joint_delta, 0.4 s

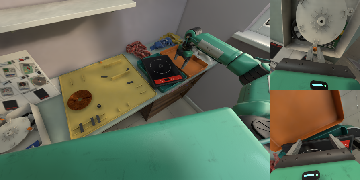R joints 68 61 -65 86 -101 94 108, 619 -468 885, 0 0 -100, -100 -7 0, 100. L joints 73 99 -82 101 -89 80 -143, 397 656 886, 0 0 -100, -57 82 0, 14. Torso joints 583. Base. Camera 123 -13 1361, 54 -11 -83, -20 -98 0

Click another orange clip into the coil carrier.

L491497492497496481500486 B500500500
